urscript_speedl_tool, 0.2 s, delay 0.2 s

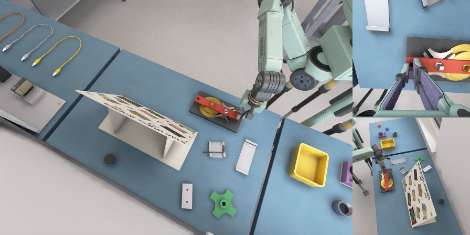R 308 716 332, 0 100 0, -92 0 39, 8. Base. Camera 776, 2 92 40, 100 -2 0

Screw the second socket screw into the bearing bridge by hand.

speedl(in_tool([-0.001, -0.004, -0.005, 0.02, 0.01, 0.76]), a=5)
rq_move(242)
set_base([0.000, 0.000, 0.00])
